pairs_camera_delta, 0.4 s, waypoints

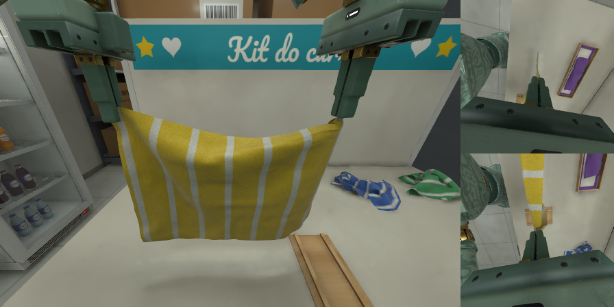R 166 -66 227, 0 91 41, -15 -40 90, 2. L -175 -60 231, 0 91 41, 0 -41 91, 2. Base. Head 0 24. Camera 1222, 0 -91 -41

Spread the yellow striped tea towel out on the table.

R: position x=+1 y=+0 z=+1 rotation rx=+0.0 ry=+0.1 rz=+0.1 grip=-2 | L: position x=+0 y=+0 z=+0 rotation rx=+0.0 ry=+0.1 rz=+0.1 grip=-2 | base forward=-36 left=+45 turn_left=+0.1 | head pan=+0.0 tilt=+0.1
